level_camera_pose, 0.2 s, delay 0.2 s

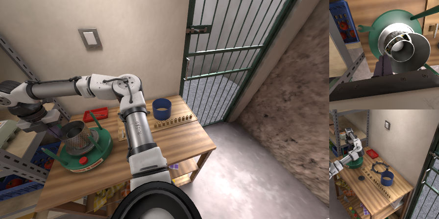R -479 420 286, 0 100 1, 92 -1 40, 2. Base. Camera 615, 0 68 73, 100 0 0
R380605321500600501592499540002 B500500500

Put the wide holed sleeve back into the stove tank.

R380606322500600501592499540000
